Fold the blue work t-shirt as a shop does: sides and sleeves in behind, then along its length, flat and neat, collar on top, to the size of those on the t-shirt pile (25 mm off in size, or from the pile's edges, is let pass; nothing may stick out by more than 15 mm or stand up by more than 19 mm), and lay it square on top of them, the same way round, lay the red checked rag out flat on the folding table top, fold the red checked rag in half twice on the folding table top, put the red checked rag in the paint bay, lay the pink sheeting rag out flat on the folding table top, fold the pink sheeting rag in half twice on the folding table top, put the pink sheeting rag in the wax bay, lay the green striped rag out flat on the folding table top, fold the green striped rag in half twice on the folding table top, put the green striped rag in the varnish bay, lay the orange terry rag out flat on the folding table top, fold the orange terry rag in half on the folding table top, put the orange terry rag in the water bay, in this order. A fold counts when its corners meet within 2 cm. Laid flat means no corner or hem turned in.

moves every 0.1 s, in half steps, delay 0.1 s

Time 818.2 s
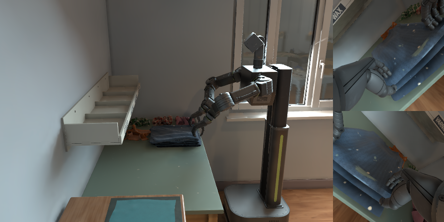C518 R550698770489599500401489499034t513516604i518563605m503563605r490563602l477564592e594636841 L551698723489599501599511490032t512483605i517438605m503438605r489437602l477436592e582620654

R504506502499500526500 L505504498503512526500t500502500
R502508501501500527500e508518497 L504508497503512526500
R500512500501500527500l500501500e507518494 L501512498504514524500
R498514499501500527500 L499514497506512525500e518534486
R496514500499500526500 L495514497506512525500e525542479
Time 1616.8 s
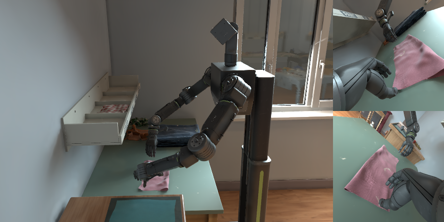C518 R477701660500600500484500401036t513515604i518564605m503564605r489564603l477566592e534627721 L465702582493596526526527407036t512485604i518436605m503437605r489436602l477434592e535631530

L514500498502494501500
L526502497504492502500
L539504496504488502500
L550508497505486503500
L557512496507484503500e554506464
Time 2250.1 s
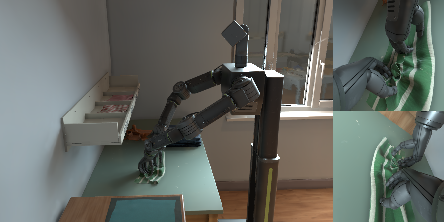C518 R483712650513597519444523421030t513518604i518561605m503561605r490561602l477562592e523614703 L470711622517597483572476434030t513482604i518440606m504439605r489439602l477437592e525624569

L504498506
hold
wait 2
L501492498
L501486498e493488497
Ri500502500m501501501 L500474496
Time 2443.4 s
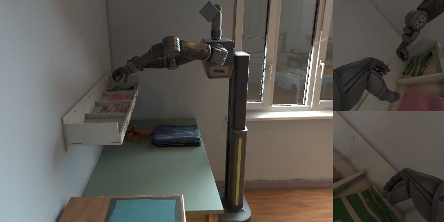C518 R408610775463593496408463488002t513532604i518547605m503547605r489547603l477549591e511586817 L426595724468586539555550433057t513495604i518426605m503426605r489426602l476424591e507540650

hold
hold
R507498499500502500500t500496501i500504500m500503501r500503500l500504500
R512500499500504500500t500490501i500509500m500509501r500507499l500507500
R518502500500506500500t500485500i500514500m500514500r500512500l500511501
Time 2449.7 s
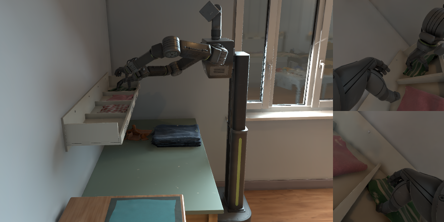C518 R420625764463593500407463501060t512503605i518576605m503576606r489576602l478575592e516597813 L426595724468586539555550433057t513495604i518426605m503426605r489426602l476424591e507540650

R499502488t503498499
R500502491
R501500494
R502500496
hold
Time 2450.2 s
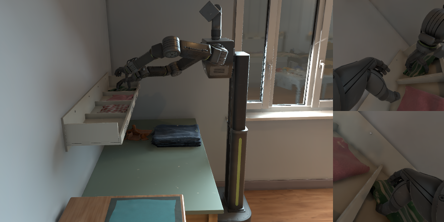C518 R420625762463593500407463501061t513502604i518576605m503576606r489576602l478576591e516598811 L426595724468586539555550433057t513495604i518426605m503426605r489426602l476424591e507540650

Rt501499501
hold
hold
R503496499t501499500
R503490499t501499500
R504482500
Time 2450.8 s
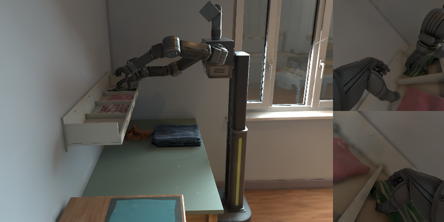C518 R420625762463593500407463501061t514502605i518576605m503576606r489576602l477576591e515598811 L426595724468586539555550433057t513495604i518426605m503426605r489426602l476424591e507540650

R505474503t499500500
R509466509502498501500t499501500
R508464515502496501500
R508466526500494500500
R505472536500492500500
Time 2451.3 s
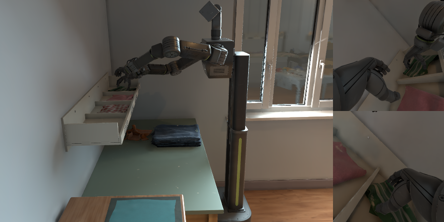C518 R421618764463593500407463499061t513503605i518576605m503576606r489576602l477576591e516596814 L426595724468586539555550433057t513495604i518426605m503426605r489426602l476424591e507540650

R507478541500490500500
R507482543499488502500
R507486545499488502500
R507488545499488502500
R509492546500486500500
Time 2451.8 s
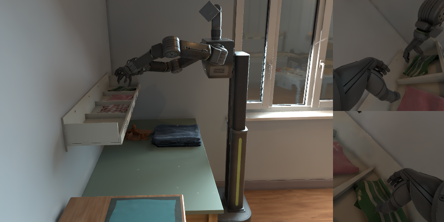C518 R421615772462593497408462492061t513503605i518576605m503576606r489576602l477576591e519593823 L426595724468586539555550433057t513495604i518426605m503426605r489426602l476424591e507540650

R510494544500486500500
R510498544500484500500
R508500544500484500500
R508504539500484500500
R510504536500486500500e512480530
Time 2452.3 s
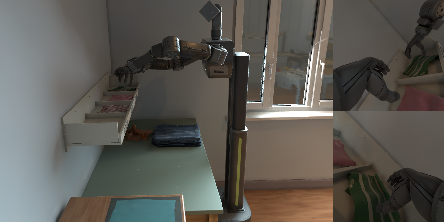C518 R423615782463593492409462481061t513503605i518576605m503576606r489576602l477576591e523590831 L426595724468586539555550433057t513495604i518426605m503426605r489426602l476424591e507540650

R509504528500488500500
R506502520500492500500
R504500511500494500500
hold
hold
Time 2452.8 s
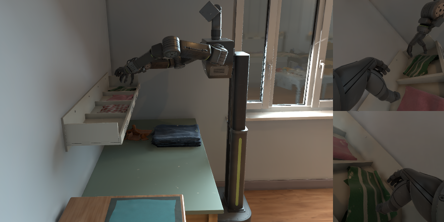C518 R423616786464593491410462476061t513503605i518576605m503576606r489576602l477576591e525588835 L426595724468586539555550433057t513495604i518426605m503426605r489426602l476424591e507540650

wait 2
R504498500 L505500504501498498500t500502500i500498500m500498500r500498500l500498500
R504498500500502500500 L504500511503496499500
L503502521505494498500
R502498501500504500500 L502504529507492499500
R501498503500504500500 L502506538510490498500
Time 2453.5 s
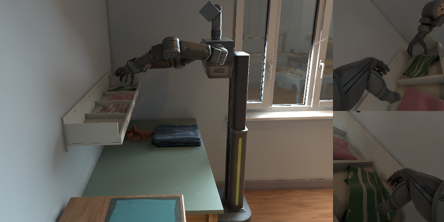C518 R424616786464593491410463477061t513503605i518576605m503576606r489576602l477576591e525588835 L426596727468586540557551436060t513497604i518425605m503424605r489424602l476422591e506542650

R503500504500506500500 L503508546512488499500
R502500505500506500500 L503510550513488500500
R505500504500506500500 L503512550513488500500
R502498505500506500500 L504514548512488499500
R505498504500508500500 L504514548512488499500
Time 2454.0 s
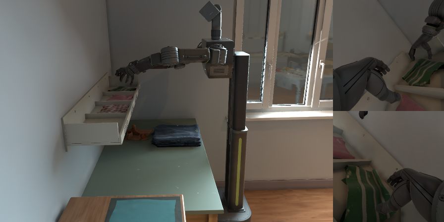C518 R423616787463593492409463480061t513503605i518576605m503576606r489576602l477576591e525589835 L425598736466583544562555444060t513497604i518425605m503424605r489424602l476422591e504557651

R503498504500508500500 L501516549509490500500e492566532
R503500504502508501500 L500516548509490500500e491558538
R503500504500508500500 L499518550
R503498504500508500500 L499518550506494501500
R503498504500508500500 L499520550
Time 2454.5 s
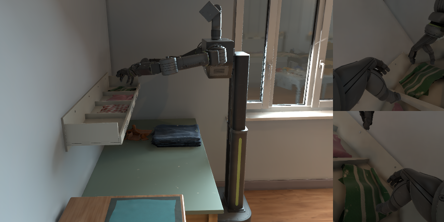C518 R423616788463593494408463485061t513503605i518576605m503576606r489576602l477576591e525590834 L425601747464581546566557452060t513497604i518425605m503424605r489424602l476422591e503569658

R504498502500508500500 L496520547
R504500502500508500500 L494520546
R504500500500508500500 L494518546
R504502500502508501500 L494522546
R506502501500510500500 L495526544
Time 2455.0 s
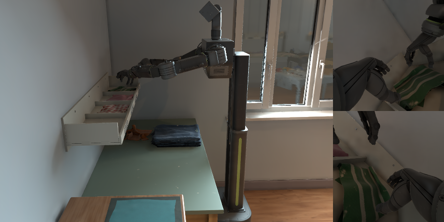C518 R424616789463593497408463491061t513503605i518576605m503576606r489576602l477576591e525591833 L423606758463580547567558453060t513497604i518425605m503424605r489424602l476422591e501574668

R506504501500510500500 L497530540
R506506501500510500500 L497534534
R506508501500510500500 L499540526
R506510501500510500500 L499544517
R504512500 L499546511
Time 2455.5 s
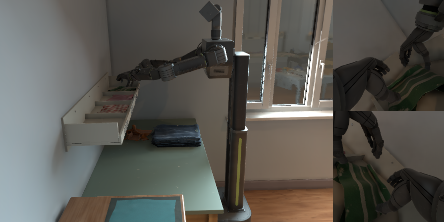C518 R424618790463593499407463497061t513503605i518576605m503576606r489576602l477576591e525593832 L421613765463580547567558453060t513497604i518425605m503424605r489424602l476422591e502580677

R503512499502506501500 L502540505
R503510499 L504530502
R504506497 L504520500
R504502497500502500500 L504512497
R504500497
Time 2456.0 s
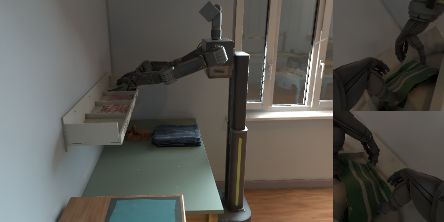C518 R424620790463593501407463501061t513503605i518576605m503576606r489576602l477576591e526594832 L421620766463580547567558453060t513497604i518425605m503424605r489424602l476422591e503584680

hold
hold
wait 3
L506496496
R502498496
hold
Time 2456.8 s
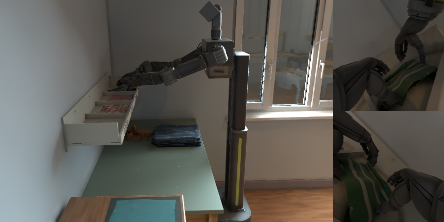C518 R424620790463593501407463501061t513503605i518576605m503576606r489576602l477576591e526594831 L421621766463580546567558453060t513497604i518425605m503424605r489424602l476422591e503585680

hold
R504498497
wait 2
L504500497
hold
L504504497
L503506499
L503508499
